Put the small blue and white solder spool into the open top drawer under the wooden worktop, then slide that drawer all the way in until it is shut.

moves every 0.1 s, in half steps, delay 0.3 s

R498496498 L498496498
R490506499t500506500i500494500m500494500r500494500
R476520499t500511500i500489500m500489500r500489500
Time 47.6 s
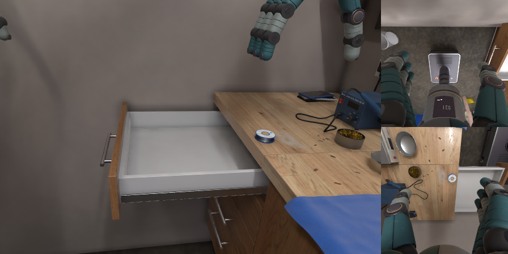C525 R565518408500600500401500484202t500381732i537616735m500616735r463616735e495377338 L335524444500600500599500516202t500620732i537383734m500383734r463383734e322354371

R466544502t500511500i500489500m500489500r500489500
R461566506t500509499i500489499m500489499r500489499
R465586504t500507499i500489499m500489499r500489499 L498498496
R472596501t500506500i500489500m500489500r500489500
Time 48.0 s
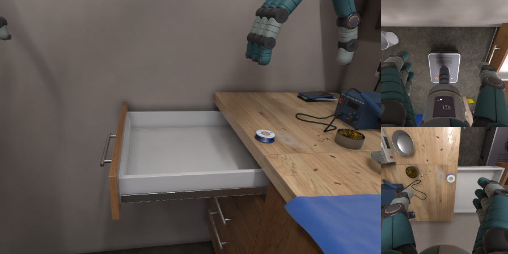C525 R562521408500600500401500484190t500389733i537607735m500607735r463607735e495377339 L335524444500600500599500516202t500620732i537383734m500383734r463383734e322354371

R478598500t500507500i500488500m500488500r500488500
R480598500t500508500i500487500m500487500r500487500 L498496498
R480582500t500508500i500488500m500488500r500488500
R484558496t500509499i500488500m500488500r500488500
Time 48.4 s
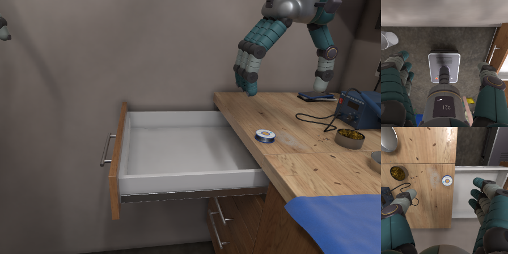C525 R556542410499600499401499484167t500398732i537594734m500594734r463594734e499383342 L335524444500600500599500516202t500620732i537383734m500383734r463383734e322354371

R488530495t500509499i500488500m500488500r500488500
Rt500510500i500488500m500488500r500488500
Rt500511500i500488500m500488500r500488500
R500494498t500512500i500488500m500488500r500488500
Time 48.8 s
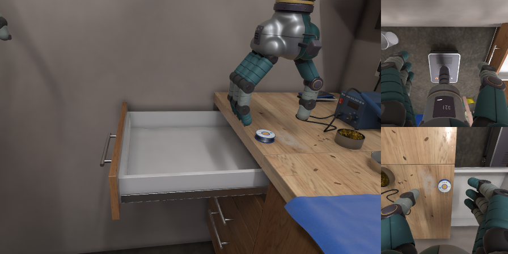C525 R552559410499600499401499484141t500408732i537578734m500578734r463578734e505393346 L335524444500600500599500516202t500620732i537383734m500383734r463383734e322354371

Rt500512500i500488500m500488500r500488500
Rt500511500i500488500m500488500r500488500
Rt500511500i500488500m500488500r500488500
R498492496t500512500i500495500m500495500r500495500
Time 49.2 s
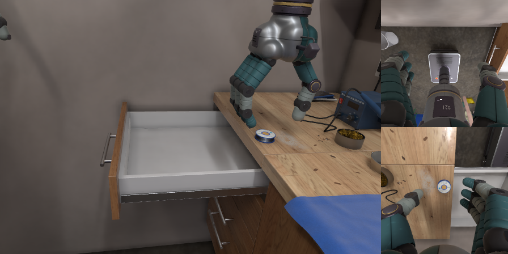C525 R552559410500600500401500484114t500420732i537563734m500563734r463563734e505393346 L335524444500600500599500516202t500620732i537383734m500383734r463383734e322354371

Rt500512500i500495500m500495500r500495500
Rt500512500i500496500m500496500r500496500
Rt500512500
Rt500501500i500499500m500499500r500499500
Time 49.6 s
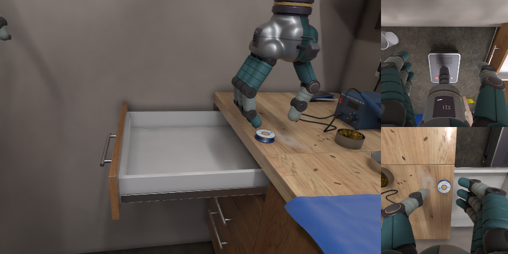C525 R552559410500600500401500484090t500434732i537552734m500552734r463552734e505393346 L335524444500600500599500516202t500620732i537383734m500383734r463383734e322354371

Rt500506499i500495499m500495499r500495499
Rt500503500i500499500m500499500r500499500
Rt500505500
R498498498t500501500i500501500m500501500r500501500
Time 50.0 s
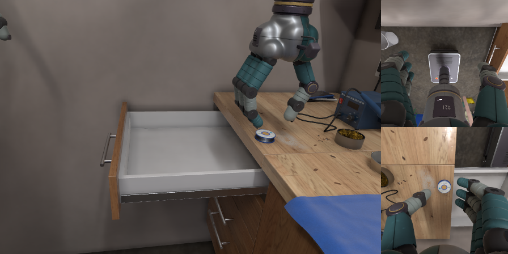C525 R552559410500600500401500484077t500443732i537548735m500548735r463548735e505393346 L335524444500600500599500516202t500620732i537383734m500383734r463383734e322354371

R498508500t500510498i500496499m500496499r500496499e510518499
R498522502t500502500i500501500m500501500r500501500
R500536504t500504500i500499500m500499500r500499500
R499542506t500498501i500503501m500503501r500503501
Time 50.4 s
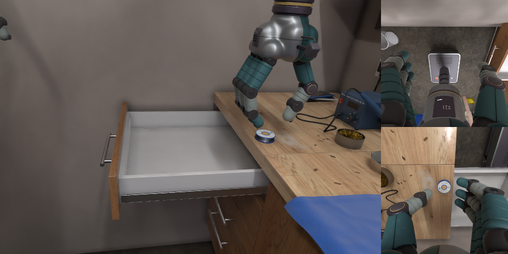C525 R552560410500600500401500484071t500447732i537547734m500547734r463547734e505393346 L335524444500600500599500516202t500620732i537383734m500383734r463383734e322354371

R498538502
R498528498t500502500i500498500m500498500r500498500
R498516498t500508500i500491500m500491500r500491500
R498508498t500512500i500488500m500488500r500488500
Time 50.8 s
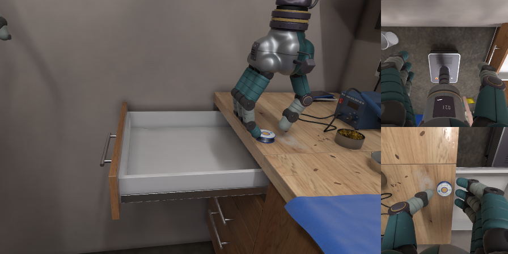C525 R552568411499600499401499484068t500451731i537547734m500547734r463547734e508399347 L335524444500600500599500516202t500620732i537383734m500383734r463383734e322354371

R498500498502500498500t500511500i500488500m500488500r500488500
Rt500503500i500499500m500499500r500499500
Rt500502499i500501499m500500499r500499499
Rt500507498i500498499m500495498r500495498
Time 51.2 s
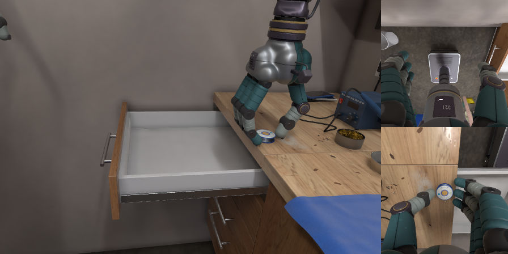C525 R552572411500600500401500484052t500458732i537538735m500538735r463540735e509403349 L335524444500600500599500516202t500620732i537383734m500383734r463383734e322354371

Rm500494499r500494499
Rt500507499m500493499r500493499
Ri500498500
Rt500507499i500498500m500492499
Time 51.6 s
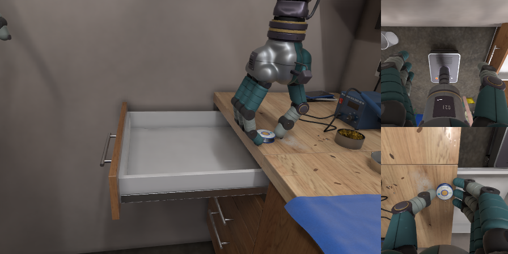C525 R552573411500600500401500484050t500460731i537535734m500539734r463538734e509403348 L335524444500600500599500516202t500620732i537383734m500383734r463383734e322354371

Rt500508498i500498500m500491499r500498500
hold
R498496498t500510498i500498500m500490498r500497500
R498484498
R498470498t500511497i500497499m500488497r500497499
R498456498t500512497i500497499m500486497r500497499
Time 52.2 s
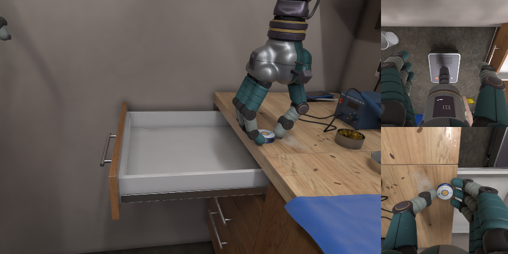C525 R552572411500600500401500484049t500462732i537532734m500539735r463532734e509402348 L335524444500600500599500516202t500620732i537383734m500383734r463383734e322354371

R498452498i500497499m500485496
R500458498t500513496m500484496
R500470498t500513496i500497500r500498500
R500484498i500498500m500485497
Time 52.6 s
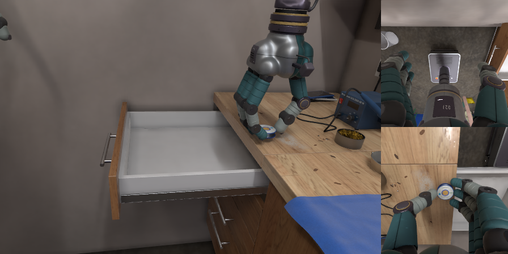C525 R552566411500600500401500484048t500464732i537529733m500540736r463528733e507397347 L335524444500600500599500516202t500620732i537383734m500383734r463383734e322354371

Rt500511497i500499500m500486497r500499500
Rt500509497i500501500m500486497r500501500
Rt500506499i500502501m500487497r500502501
R494496497t500504499i500503501m500488497r500503501
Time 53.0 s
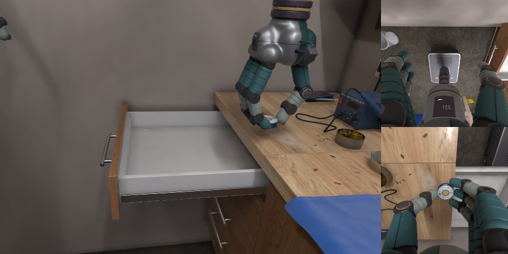C525 R552561411500600500401500484048t500464731i537526733m500540736r463526733e506395346 L335524444500600500599500516202t500620732i537383734m500383734r463383734e322354371

R478494498i500503501r500503501
R458496500t500504499
R431500503t500504499i500502500m500490497r500502500
R409510505t500505499m500487497r500501500
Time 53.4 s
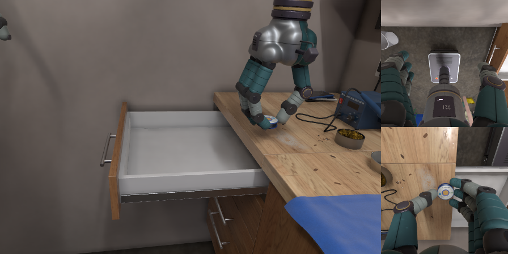C525 R552562411500600500401500484049t500464732i537528733m500541736r463528733e506395346 L335524444500600500599500516202t500620732i537383734m500383734r463383734e322354371

R407526504t500506498
R413544507t500508498i500499500m500487497r500499500
R425562506t500509498i500498500m500487497r500498500
R431574503t500510497r500498499
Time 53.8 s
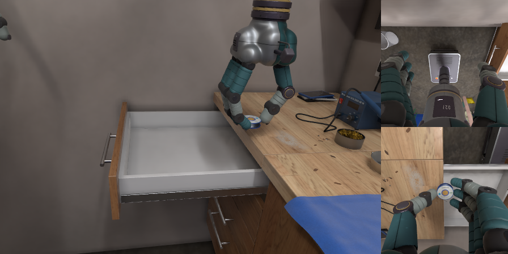C525 R539563412501600501401501484049t500462732i537530734m500540736r463530734e502390349 L335524444500600500599500516202t500620732i537383734m500383734r463383734e322354371

R436576499e511548549
R438574500t500508498m500489498
R444574500r500501500
R452574501t500507498i500501500m500489497
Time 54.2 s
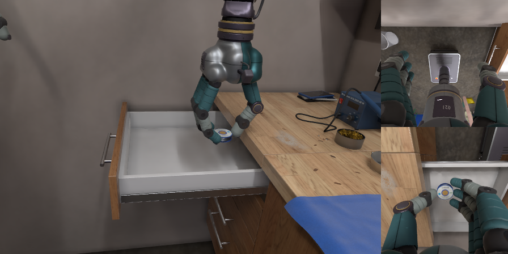C525 R522577414500600500401501484048t500463732i537529733m500539736r463529734e501394359 L335524444500600500599500516202t500620732i537383734m500383734r463383734e322354371

R466568502t500506498
R478558502
R488544501m500487496
R496532498t500508498i500499500m500487497
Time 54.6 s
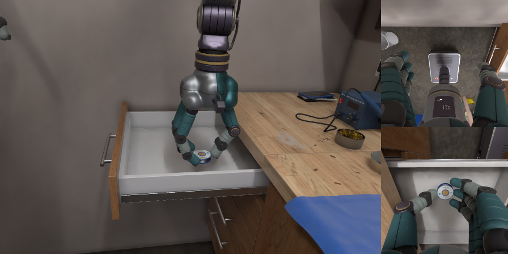C525 R510595414500600500401500484048t500463732i537528733m500540736r463529733e502404372 L335524444500600500599500516202t500620732i537383734m500383734r463383734e322354371

R500520498t500510497m500486496r500499500
R498512498t500508498m500490498
Rt500503499m500497499
R500498498t500499500i500501500m500501500r500501500
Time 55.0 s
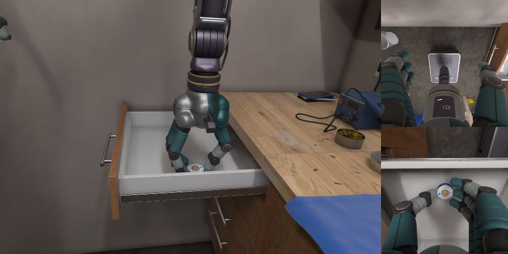C525 R507606415500600500401500484048t500462732i537529734m500539735r463529733e501413380 L335524444500600500599500516202t500620732i537383734m500383734r463383734e322353371

Rt500498500i500503500m500502500r500502500
Rt500498500i500504500m500502500r500503500
Rt500497500i500504500m500502500r500504500
Rt500494500i500508500m500506500r500509500
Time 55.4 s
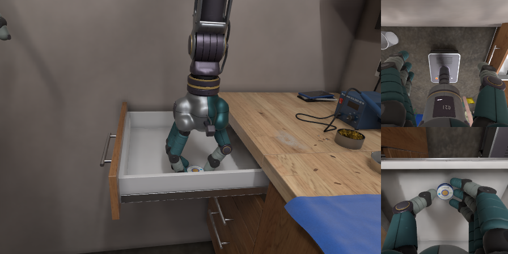C525 R507608415500600500401500484050t500462732i537528733m500540735r463528733e502414381 L335524444500600500599500516202t500620732i537383734m500383734r463383734e322354371

Rt500487500i500514501m500512500r500515501
Rt500485500i500513501m500513500r500514501
Rt500487500i500509501m500511500
Rt500494500m500507500r500504501
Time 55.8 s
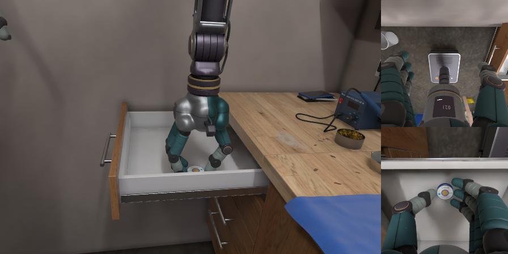C525 R508608415500600500401500484054t500459732i537534734m500542735r463533733e501414381 L335524444500600500599500516202t500620732i537383734m500383734r463383734e322354371

Rt500502500i500503500
Rt500504500i500503500m500502500
Rt500504500i500504500m500500501r500501500
Rt500502500i500502500
